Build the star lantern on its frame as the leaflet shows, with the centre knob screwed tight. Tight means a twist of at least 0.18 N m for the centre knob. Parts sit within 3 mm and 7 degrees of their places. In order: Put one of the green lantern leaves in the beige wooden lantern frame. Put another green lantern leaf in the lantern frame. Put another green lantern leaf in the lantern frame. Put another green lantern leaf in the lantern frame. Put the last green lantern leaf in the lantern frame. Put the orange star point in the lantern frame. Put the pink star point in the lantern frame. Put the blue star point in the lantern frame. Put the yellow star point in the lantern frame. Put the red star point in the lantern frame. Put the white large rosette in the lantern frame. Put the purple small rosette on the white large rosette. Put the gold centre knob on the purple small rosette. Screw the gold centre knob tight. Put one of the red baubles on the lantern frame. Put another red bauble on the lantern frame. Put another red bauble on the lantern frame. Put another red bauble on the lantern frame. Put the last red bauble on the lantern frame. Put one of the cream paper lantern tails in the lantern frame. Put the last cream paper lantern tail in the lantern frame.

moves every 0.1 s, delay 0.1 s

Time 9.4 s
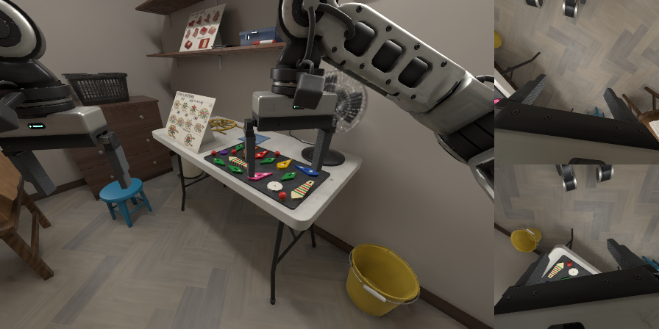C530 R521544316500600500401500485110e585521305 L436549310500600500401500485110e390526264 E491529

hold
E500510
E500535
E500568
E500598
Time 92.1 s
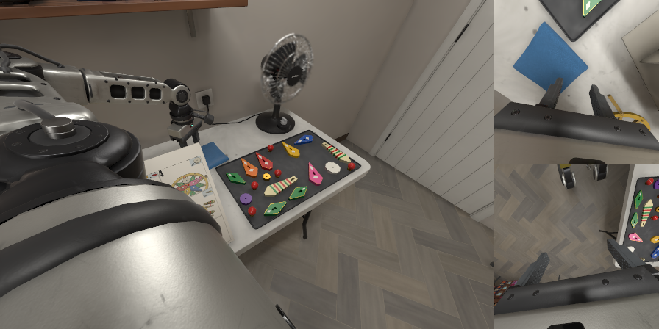C546 R589537262500600500434500575110e614515202 L462610367499600500459500409052e413530320 E549546

L539506483500509500500
L540507482500508500500
L541509482499507500500
L540513483499505499500
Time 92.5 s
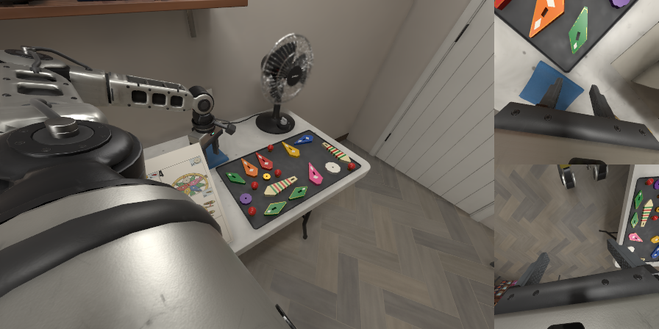C546 R589537262500600500434500575110e614515202 L477613360499600500449500414052e421532328 E549546

L534520485500503499500
L527526487
L515526493
L504522498
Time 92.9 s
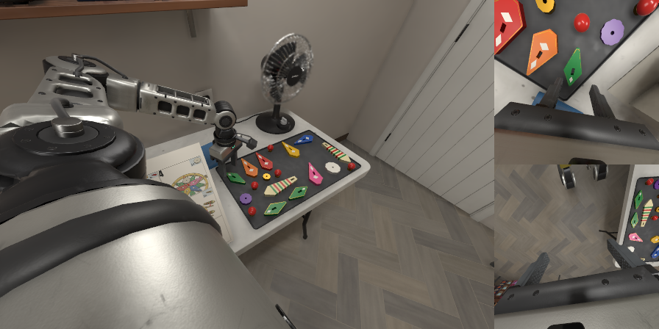C546 R589537262500600500434500575110e614515202 L491624354500600500446500416052e429537334 E549546

L499513500
hold
hold
hold
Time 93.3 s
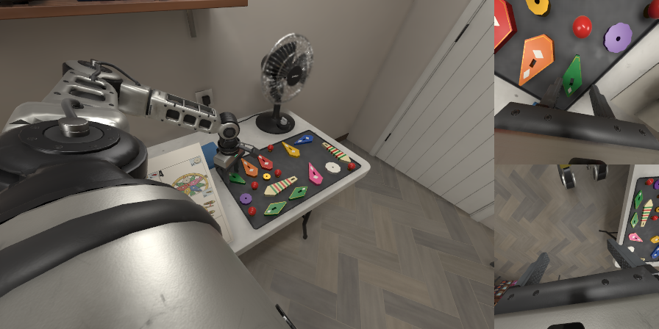C546 R589537262500600500434500575110e614515202 L491627354500600500446500416052e430538335 E549546

hold
hold
L500499501
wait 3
L502500501
L504500502
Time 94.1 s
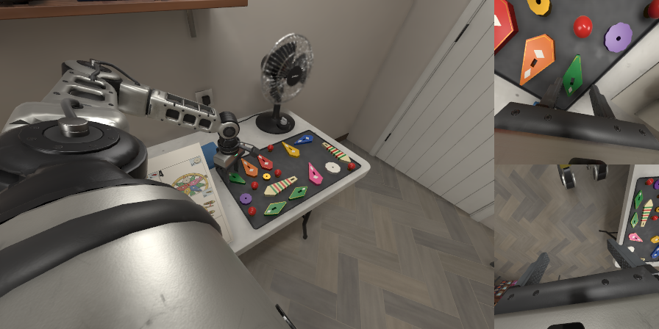C546 R589537262500600500434500575110e614515202 L491627355500600500446500416052e430538335 E549546

L505500503e506499504
L505501503
L504503503
L502505502
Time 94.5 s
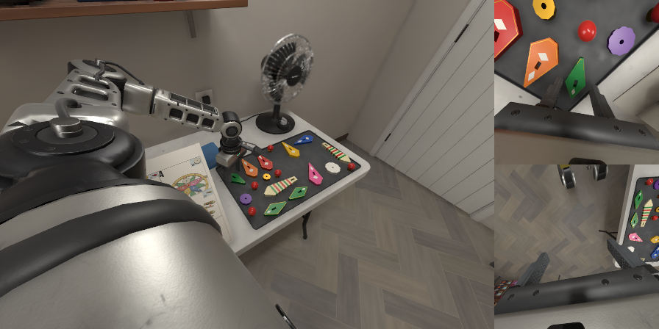C546 R589538262500600500434500575110e614515202 L493627356500600500446500416052e433538336 E549546

L501505501
L500505499
L500505499
L501505500
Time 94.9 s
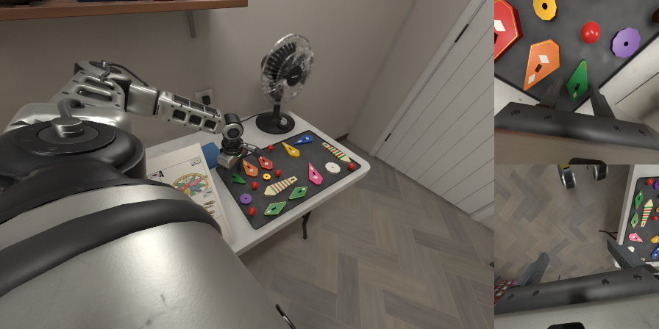C546 R589538262500600500434500575110e614515202 L493630356500600500446500416052e434539337 E549546

L501505500
hold
hold
hold
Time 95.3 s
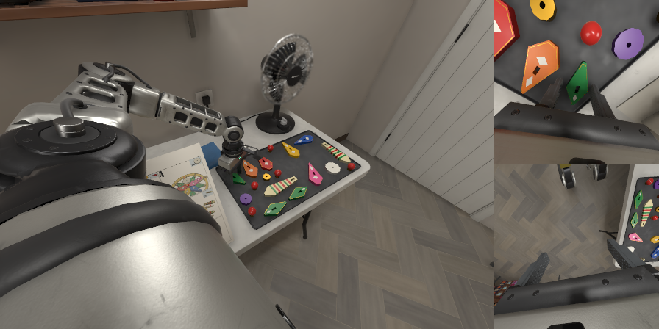C546 R589538262500600500434500575110e614515202 L493631356500600500446500416052e434539337 E549546

L499501500
L498501500
L498501501
hold
hold
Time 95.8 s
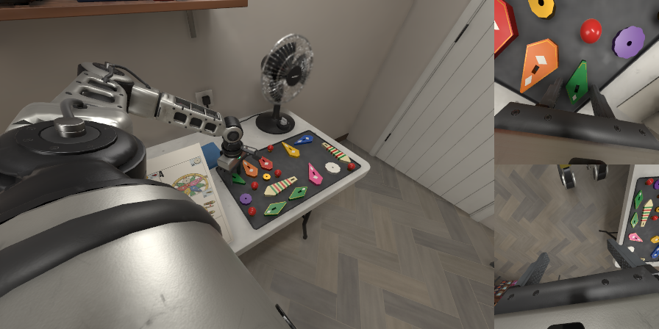C546 R589538262500600500434500575110e614515202 L493632356500600500446500416052e434539337 E549546

L500500499500500500460
L500500499500500500460
L500500500500500500460
L500500501500500500490
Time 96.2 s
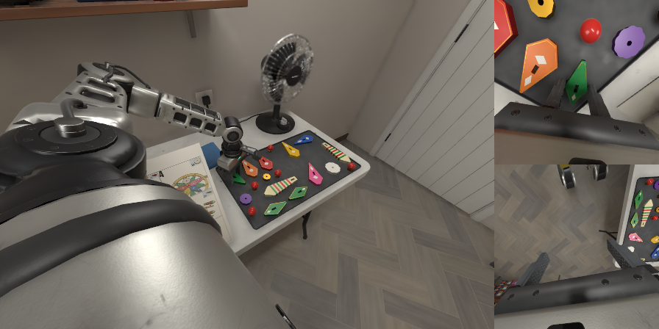C546 R589538262500600500434500575110e614515202 L493632356500600500446500416041e434539337 E549546

L500500500500500500490
L500500500500500500490
hold
hold
hold
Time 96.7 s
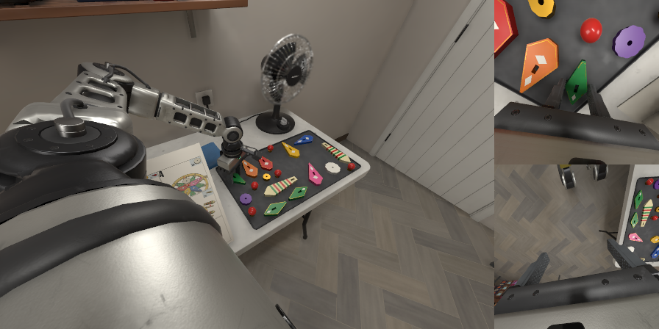C546 R589538262500600500434500575110e614515202 L493632356500600500446500416041e434539337 E549546

hold
L500491500
L499480501
L497469502500499500500
L494464503500497500500
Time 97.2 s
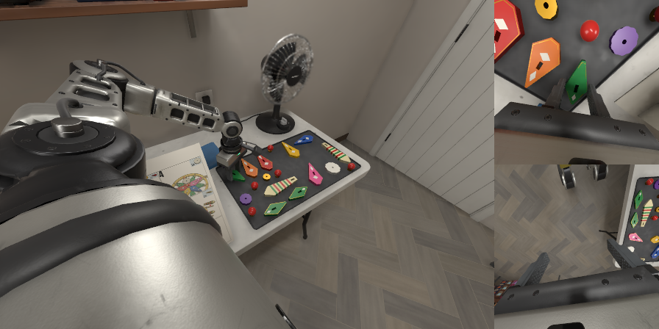C546 R589538262500600500434500575110e614515202 L492622357500600500447500415041e431537335 E549546

L482470506500492500500
L471479510500486500500
L466486511500484500500
L465490511500484501500
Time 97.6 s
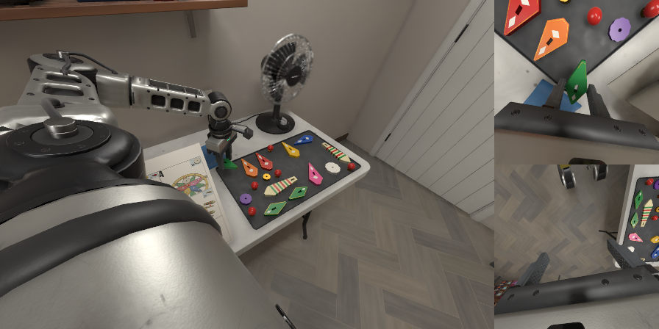C546 R589538262500600500434500575110e614515202 L480613361500600500465500406041e422533329 E549546

L464493510500484501500e481495482
L463494510500484500500e481497482
L464494510500484500500e484497483
L466495510500484500500e487497486
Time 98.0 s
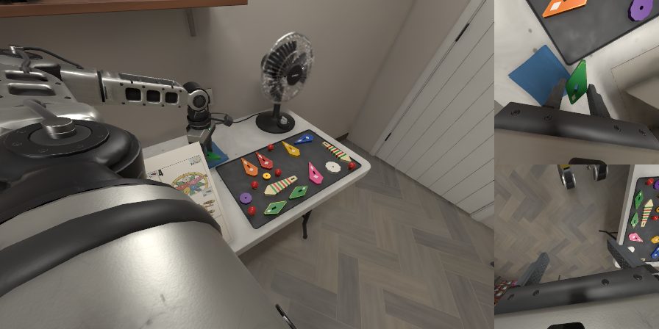C546 R589537262500600500434500575110e614514203 L466609365500600500486500401041e414530321 E549546

L466496509500484500500
L464496509500483500500
L463498508500484501500
L462499507500484501500
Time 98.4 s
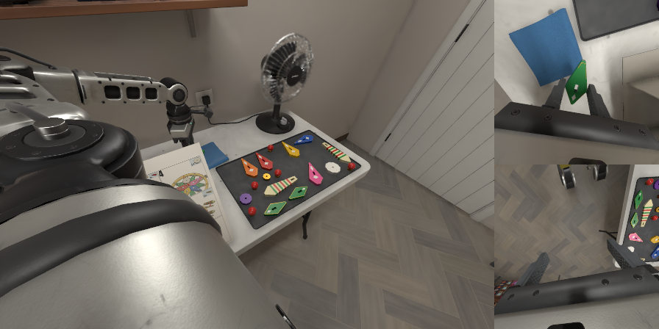C546 R589537262500600500434500575110e614515202 L450608369500600500511500401041e409529315 E549546

L461500505500484500500
L461500503500484500500
L462499498500484500500e490499483
L462499494501484500500
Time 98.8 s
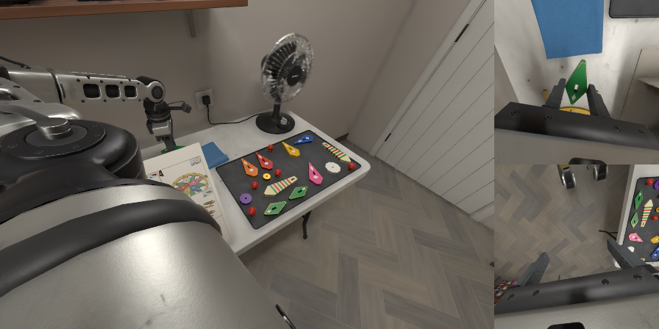C546 R589537262500600500434500575110e614515202 L433608370500600500535500406041e405527308 E549546

L463499489500484500500
L464500485500484500500
L465500483500484501500
L466500481500484500500e491497476
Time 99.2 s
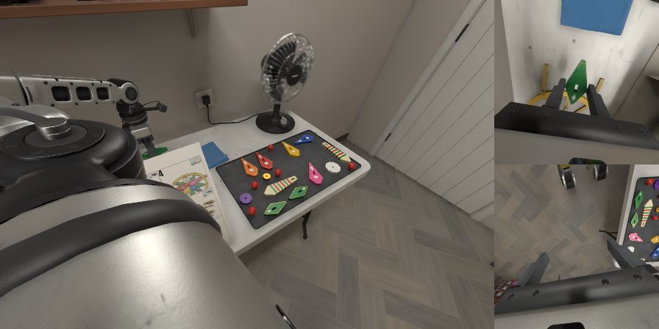C546 R589537262500600500434500575110e614514202 L415608363499600500559500419041e401525299 E549546

L467500477500484500500e491498473
L467500474500484500500e492497472
L466500473500485500500
L466500474500486500500
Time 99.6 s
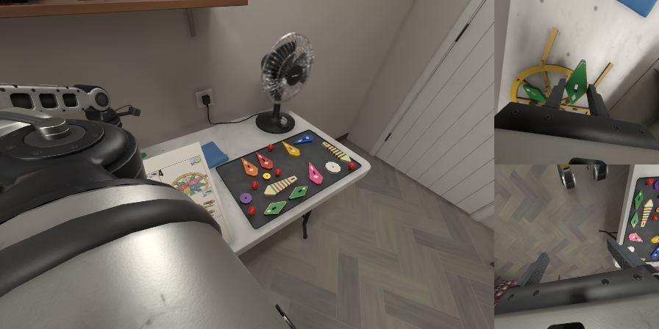C546 R589537262500600500434500575110e614514203 L402608353500600500575500433041e397524287 E549546

L466501471499487500500
L467502469499488500500
L467502470500489500500
L467502472500490500500
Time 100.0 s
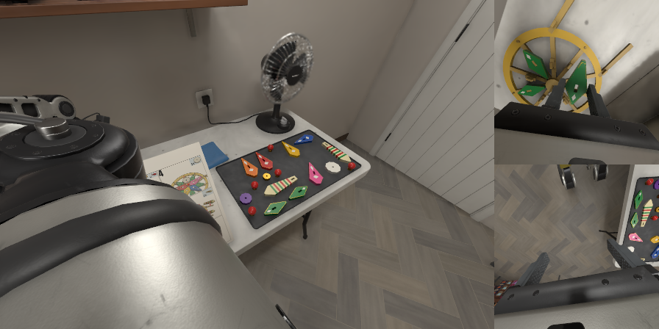C546 R589537262500600500434500575110e614514203 L388608340500600500586500448041e396522276 E549546

L467503473500492500500e501488487
L466503473500494500500e503480496
L465505473500496501500e503482501
L466509475500497501500e501494500
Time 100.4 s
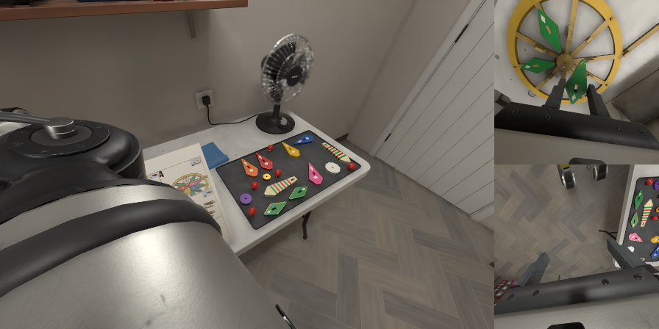C546 R589537262500600500434500575110e614515202 L373611328500600500590500457041e396517272 E549546

L471517480e498510499
L478525486e497521499
L488526492e497521502
L496522497e498515503
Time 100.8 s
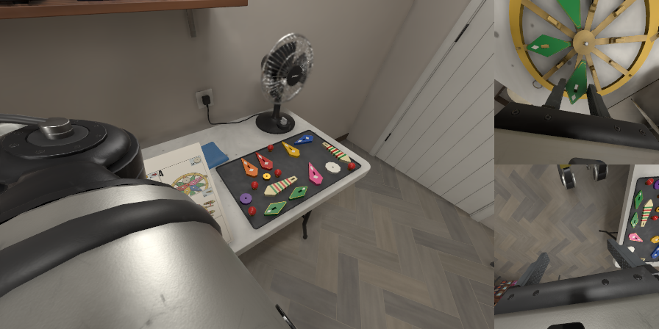C546 R589537262500600500434500575110e614515202 L363621321500600500591500458041e396523272 E549546

L500512499e499507503
L501504500
hold
R500499500
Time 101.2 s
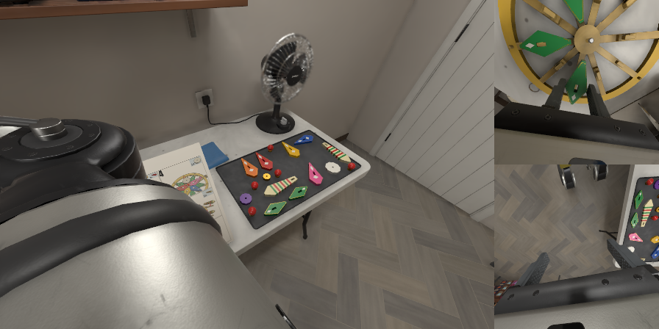C546 R589537262500600500434500575110e614515202 L363623321499600500591500458041e395525273 E549546

L500500500
L500502500
L500504500
L500505501
L500506502
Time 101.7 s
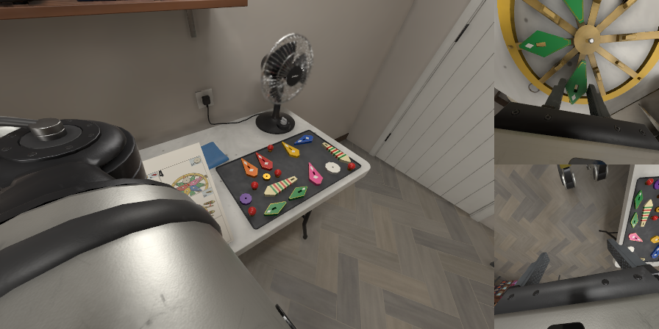C546 R589537262500600500434500575110e614515202 L363624321500600500591500458041e395526273 E549546

L500506502
L500504501
hold
hold
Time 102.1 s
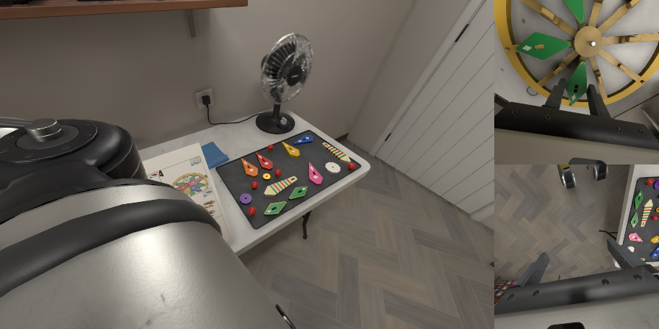C546 R589537262500600500434500575110e614515202 L363626322499600500591500458041e395528274 E549546

hold
L500500499
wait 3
L500501500
L500502500
L499503500
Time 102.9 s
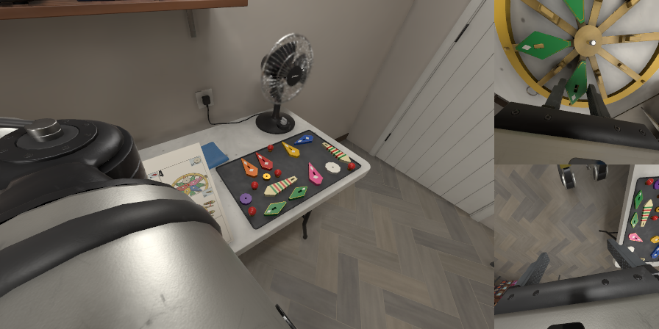C546 R589537262500600500434500575110e614515202 L363627322500600500591500458041e395528274 E549546

L499504500
L500504500
L500504500
L500504500
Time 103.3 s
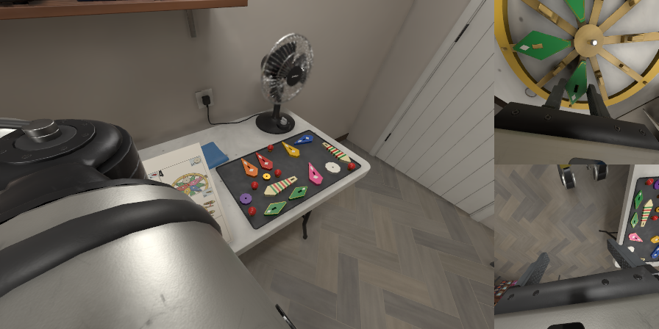C546 R589537262500600500434500575110e614515202 L363628322500600500591500458041e395529275 E549546

L500505501
L500505501
L500504500
L500503500
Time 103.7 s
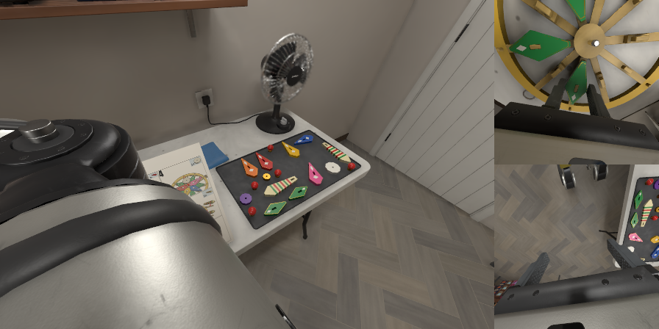C546 R589537262500600500434500575110e614515202 L363630322499600500591500458041e395531275 E549546

L500500500
hold
hold
hold
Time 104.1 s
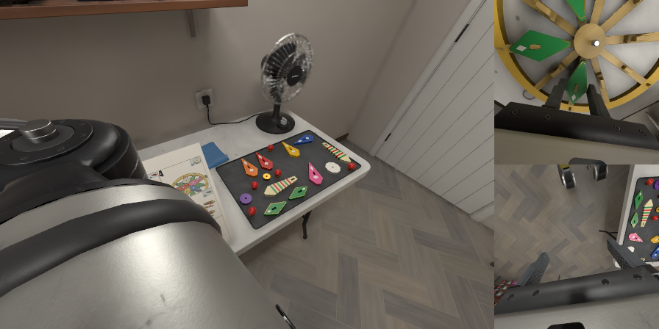C546 R589537262500600500434500575110e614515202 L363630322499600500591500458041e395530275 E549546

hold
hold
L500500500500500500514
L500500500500500500511
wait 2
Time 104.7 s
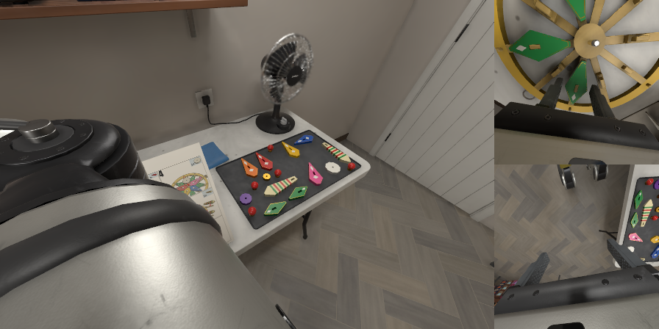C546 R589537262500600500434500575110e614515202 L363630322499600500591500458052e395530275 E549546

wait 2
L500498500
L501493501
L501487500
L500483499
L500480499
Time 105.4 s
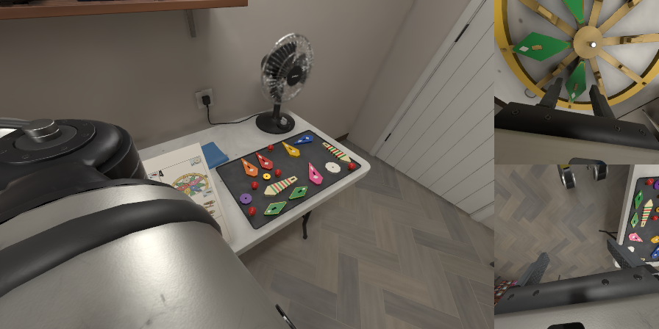C546 R589537262500600500434500575110e614515202 L363625322499600500591501458052e395527274 E549546

L501478499
L501478500
L500480500
L500483501
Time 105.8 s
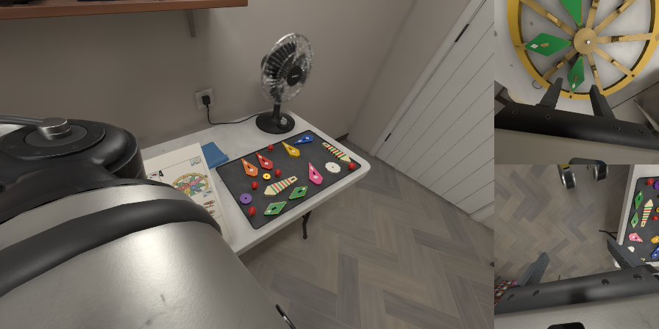C546 R589537262500600500434500575110e614515202 L363616322499600500591501458052e396520271 E549546

L499486501
L500491500
L500496500
hold
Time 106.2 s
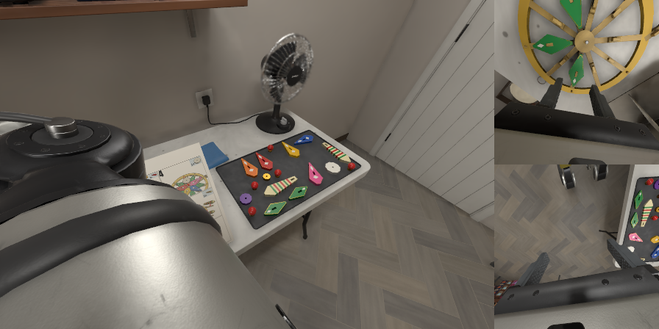C546 R589537262500600500434500575110e614515202 L363611322499600500591500458052e396518271 E549546

hold
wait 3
L500501499
hold
hold
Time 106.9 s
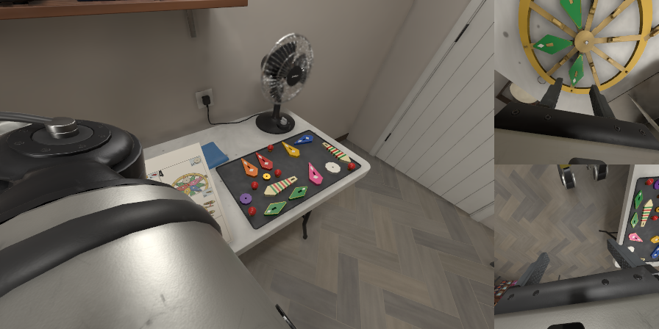C546 R589537262500600500434500575110e614515202 L363611322499600500591500458052e396518271 E549546

hold
L505499507500504500505
L511499514500508500500
L519499522500513500497
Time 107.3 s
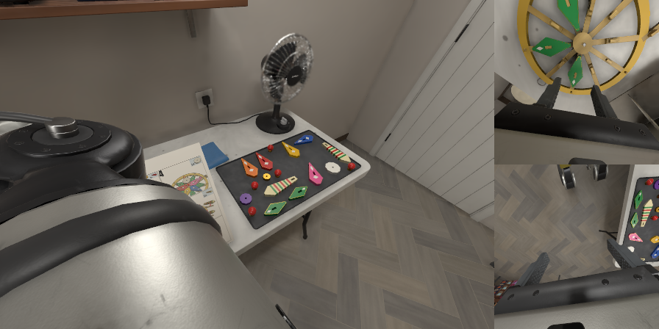C546 R589537262500600500434500575110e614515202 L366611326500600500587500451057e396518272 E549546

L524498528500517500500
L527498530500519500500
L527498529500519500500
L526498528500518500500
